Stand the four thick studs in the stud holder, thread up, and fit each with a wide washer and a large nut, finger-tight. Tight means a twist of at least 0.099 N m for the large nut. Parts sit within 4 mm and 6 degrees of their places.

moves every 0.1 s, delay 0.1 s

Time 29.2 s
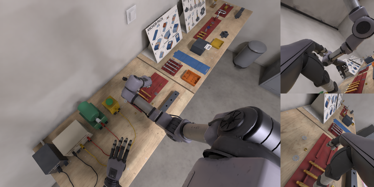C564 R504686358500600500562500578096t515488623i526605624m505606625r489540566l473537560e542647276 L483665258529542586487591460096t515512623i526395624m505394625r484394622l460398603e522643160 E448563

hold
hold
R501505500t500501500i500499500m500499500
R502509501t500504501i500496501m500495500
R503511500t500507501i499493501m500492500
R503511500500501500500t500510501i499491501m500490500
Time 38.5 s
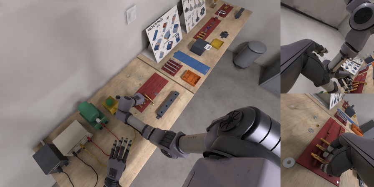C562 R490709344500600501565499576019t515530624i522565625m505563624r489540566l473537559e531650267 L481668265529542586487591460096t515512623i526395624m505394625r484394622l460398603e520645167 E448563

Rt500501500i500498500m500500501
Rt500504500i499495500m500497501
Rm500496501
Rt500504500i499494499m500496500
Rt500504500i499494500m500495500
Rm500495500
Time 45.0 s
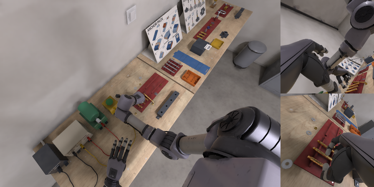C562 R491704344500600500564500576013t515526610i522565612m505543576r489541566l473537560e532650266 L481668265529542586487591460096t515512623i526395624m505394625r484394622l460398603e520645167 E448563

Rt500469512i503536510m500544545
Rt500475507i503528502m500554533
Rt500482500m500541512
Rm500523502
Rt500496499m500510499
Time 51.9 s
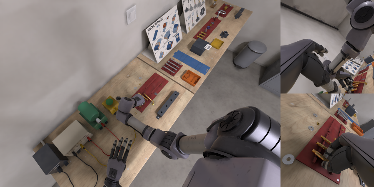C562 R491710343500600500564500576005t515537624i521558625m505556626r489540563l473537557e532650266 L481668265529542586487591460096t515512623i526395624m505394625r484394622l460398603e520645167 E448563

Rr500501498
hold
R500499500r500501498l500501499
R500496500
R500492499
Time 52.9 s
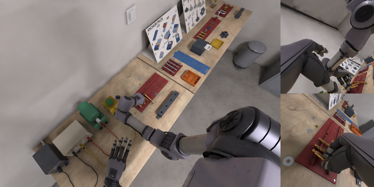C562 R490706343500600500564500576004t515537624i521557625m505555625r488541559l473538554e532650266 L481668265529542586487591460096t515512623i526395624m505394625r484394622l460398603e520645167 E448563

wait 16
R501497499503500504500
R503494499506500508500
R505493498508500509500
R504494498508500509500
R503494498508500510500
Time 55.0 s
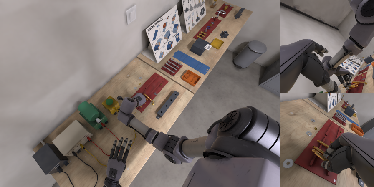C562 R491704343491599508564500577004t515537624i521557625m505555625r488541559l473538554e536651261 L481668265529542586487591460096t515512623i526395624m505394625r484394622l460398603e520645167 E448563

R504494498508500510500
R505495497508500509500
R504495497508500509500
R503495498508500509500
R503495498508500510500
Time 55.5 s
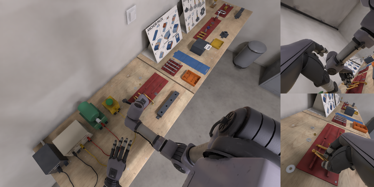C564 R495699334473594522564500577004t515537624i521557625m505555625r488541559l473538554e547650245 L483666258529542586487591460096t515512623i526395624m505394625r484394622l460398603e522643159 E448563

R504495498508500510500
R504495498507500509500
R503496499504500505500
R501499500
Rt500506498i500497499m500498499r500501500l500501499
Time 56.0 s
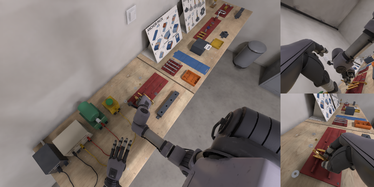C562 R494698341460585534564500577004t515537624i521557625m505555625r488541559l473538554e552651247 L481668265529542586487591460096t515512623i526395624m505394625r484394622l460398603e520645167 E448563

hold
R501499500501500501500
R508495503502500502500
R517490505504500504500
R521488505504500505500
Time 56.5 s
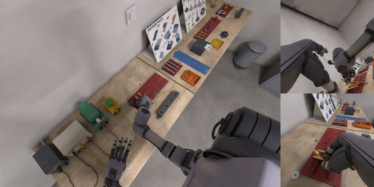C562 R495697342458584535564500577004t515538624i521557625m505556625r488542559l472539553e554651246 L480668265529543586487591460096t515512623i526395624m505394625r484394622l460398603e520645167 E448563

R521488504504500505500
R521488505505500506500
R521488505505500506500
R521487505505500505500
R520487506504500505500
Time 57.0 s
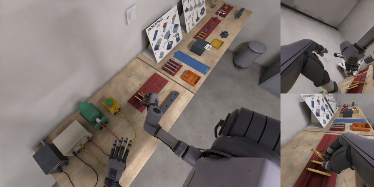C562 R506690345450576542564500577004t515538624i521557625m505556625r488542559l472539553e569650246 L481668265529542586487591460096t515512623i526395624m505394625r484394622l460398603e520645167 E448563

R521487506504500505500
R520488506505500505500
R519488506505500505500
R518489505504500505500
R511493503
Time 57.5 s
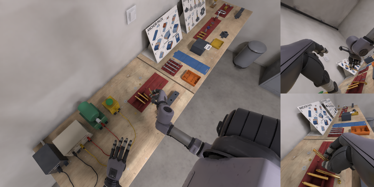C564 R519681341443567548564500577004t515538624i521557625m505556625r488542559l472539553e589644242 L483666258529542586487591460096t515512623i526395624m505394625r484394622l460398603e522643159 E448563

R504498500501501501500
hold
R499500500500500500500
hold
Rm500498499
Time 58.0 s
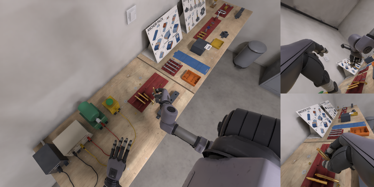C562 R520681349441564549564500577000t515541623i521555624m505554625r488542559l472539553e591644251 L481668265529543586487591460096t515512623i526395624m505394625r484394622l460398603e520645167 E448563

Ri500500501
Rt500498502m500498501r500498507l500498506
Rt500500502i500498501m500498501
Ri500496500m500498501
Rt500501500i500499500m500499500
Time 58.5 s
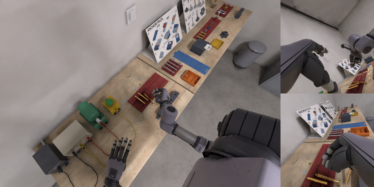C564 R522679342441564549564500577000t515541624i521555625m505552625r489540564l473538558e593642243 L483666258529542586487591460096t515512623i526395624m505394625r484394622l460398603e522643159 E448563

Rt501506498i500497499m500496499r500500499l500500499
Rt501507498i500497499r500500497l500500497
hold
Rr500500497l500500497
Rr500500498
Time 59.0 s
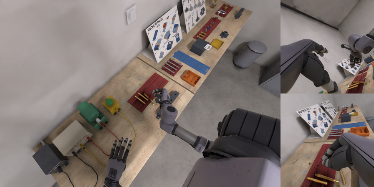C564 R522679341441564549564500577000t515542624i521553625m505550625r489540563l473537557e593642243 L483666258529542586487591460096t515512623i526395624m505394625r484394622l460398603e522643159 E448563

Rt500499500i500505501
Rt499482503i502523504m500489483
Rt499465503i504541502m500487464r500500502l500500501
Rt498458500i504543498m500495455r500500504l500500503
Rt502467498i503529496m500504467r500500504l500500504
Rt501475495i501514496
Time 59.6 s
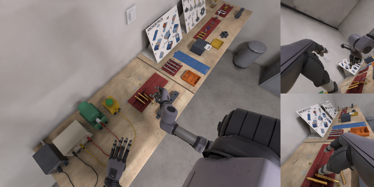C562 R520681349441564549564500577036t514513628i524591628m505537591r489540563l473537556e591644251 L481668265529542586487591460096t515512623i526395624m505394625r484394622l460398603e520645167 E448563

Rm500503495
hold
hold
hold
hold
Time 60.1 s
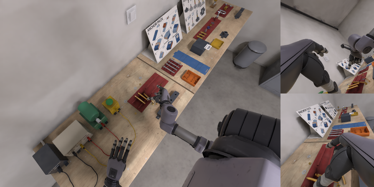C562 R520681349441564549564500577069t515488623i525600626m505543575r489540566l473537559e591644251 L481668265529542586487591460096t515512623i526395624m505394625r484394622l460398603e520645167 E448563

hold
R502501501499495496500t500508502i500500499
R503502503497491491500t500512502i500496500
R504502505497489489500t500514501i499494499
R502502504497489489500t500512497i499495499
R502502503496489490500t500510493
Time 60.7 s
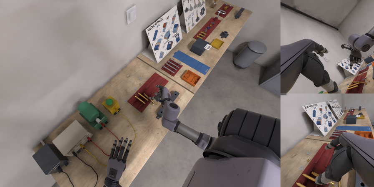C564 R523680343444573539553495585053t515501625i525593627m505543575r489540566l473537559e596641247 L483666258529542586487591460096t515512623i526395624m505394625r484394622l460398603e522643159 E448563

R503502503496489490500t500509489i499496497
R503502504497489489500t500509486i499493493
R502502504497490489500t500510490i499490489
R502502503497489490500t500510494i499490486
R503502503497489490500t500511498i499491490
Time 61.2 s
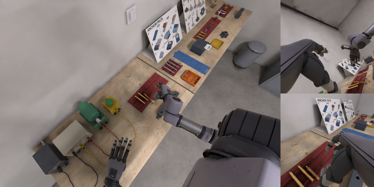C564 R525682344453585523533493594031t515517609i524582617m505543575r489540566l473537559e601639255 L483666258529542586487591460096t515512623i526395624m505394625r484394622l460398603e522643159 E448563

R503502503497490489500t500507500i499491495
R501502504496489489500i499490499
R501502503496489489500i499489499
R502502503497489490500i499495500
R501503503497489490500i499496500
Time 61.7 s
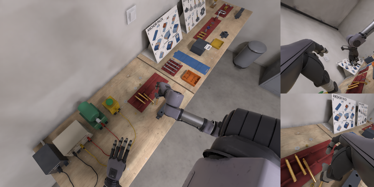C564 R527683345468594509512494599015t515525609i523566610m505543575r489540566l473537559e604637264 L483666258529542586487591460096t515512623i526395624m505394625r484394622l460398603e522643159 E448563

R501503503497489489500t500501499
R502502503497489489500t500502500
R502503503497489490500t500504500
R502505502498488493500t500502500i500497499m500500499
R502506501500486497500t500501500i500499500
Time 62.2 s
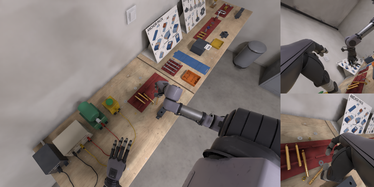C564 R528685346486599499490500599011t515528609i522564610m505543575r489540566l473537559e604636271 L483666258529542586487591460096t515512623i526395624m505394625r484394622l460398603e522643159 E448563

R503508501501485498500
R502509501502485498500t500501500i500501500
R501508501502484499500i500501500m500500501
R501508501501484499500
R502508501501485499500
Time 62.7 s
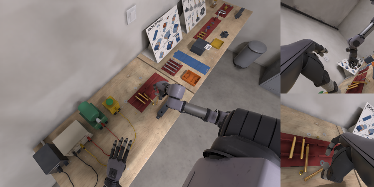C562 R527692354490600498461498592009t515529609i522563609m505543574r489540566l473537559e606633283 L481668265529543586487591460096t515512623i526395624m505394625r484394622l460398603e520645167 E448563

R501508501501485499500
R502508501501485498500
R502507501501485498500
R502507501501485499500
R502509501501484499500
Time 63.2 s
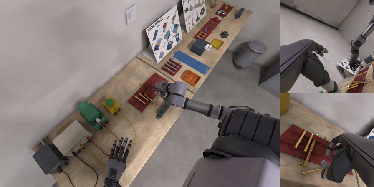C564 R530694347494600498436498577009t515529608i522563610m505543575r489540566l473537559e612627280 L483666258529542586487591460096t515512623i526395624m505394625r484394622l460398603e522643159 E448563

R503508501501484498500
R502507501501485498500
R502507501501485499500
R502508501501484499500
R502508501501484498500
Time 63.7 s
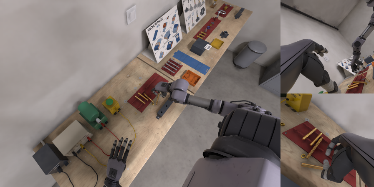C562 R530701355498600499416499555009t515529608i522563610m505543575r489540566l473537559e610626293 L481668265529542586487591460096t515512623i526395624m505394625r484394622l460398603e520645167 E448563

R501509501501486498500
R501514500501492499500
R501518499500497500500
R500520499
R500518501
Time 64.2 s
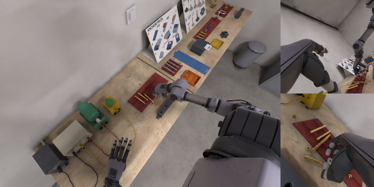C562 R530708355500600500408500540009t515529608i522563610m505543575r489540566l473537559e607628295 L481668265528543586487591460096t515512623i526395624m505394625r484394622l460398603e520645167 E448563

R500511501
hold
hold
hold
R500506500
R501511499
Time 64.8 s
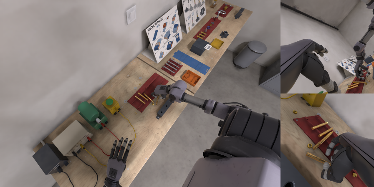C564 R533710348500600500408500540009t515529608i522563610m505543575r489540566l473537559e606629285 L483666258529542586487591460096t515512623i526395624m505394625r484394622l460398603e522643159 E448563

R501510499
R501506499
R500504500
R500503500
R500503500
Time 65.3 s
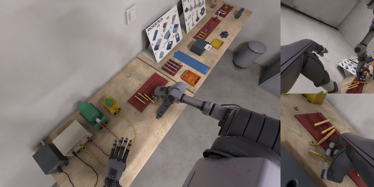C564 R533714348500600500408500540009t515529608i522563609m505543575r489540566l473537559e604632284 L483666258529542586487591460096t515512623i526395624m505394625r484394622l460398603e522643159 E448563

Ri500502501
R501502499500500499500i500502502
Ri500503502
hold
Rt500502500i500500502
Rt500505500i500496501
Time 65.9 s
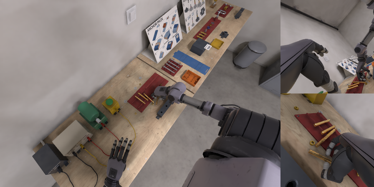C564 R533714348500600500408499540008t516530608i522562609m505543575r489540566l473537559e604632284 L483666258529542586487591460096t515512623i526395624m505394625r484394622l460398603e522643159 E448563

hold
Rt500504500i500496500
Rt500503500i500496500
Ri500496501
Rt500503500i500496501
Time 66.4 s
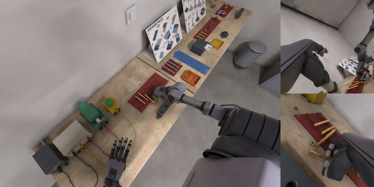C564 R533714348499600500408499540000t516535609i522557609m505543575r489540566l473537559e604632284 L483666258529542586487591460096t515512623i526395624m505394625r484394622l460398603e522643159 E448563

Rt500498500i500495500
R502503499t500499499i500499499
Rt500502498i500497497m500500499
Rt501505498i500496497m500500497r500500497l500500498
hold
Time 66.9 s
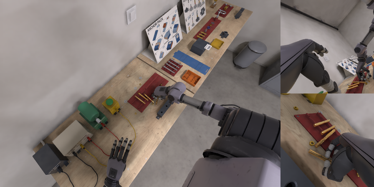C562 R530716355499600500408499540000t515535608i522555609m505543574r489540566l473537559e601634291 L481668265529542586487591460096t515512623i526395624m505394625r484394622l460398603e520645167 E448563

Rm500500497r500500497l500500497
Rm500500497r500500497
Rm500500497l500500498
Rm500500497r500500497l500500498
hold
Rm500500497r500501498l500501498
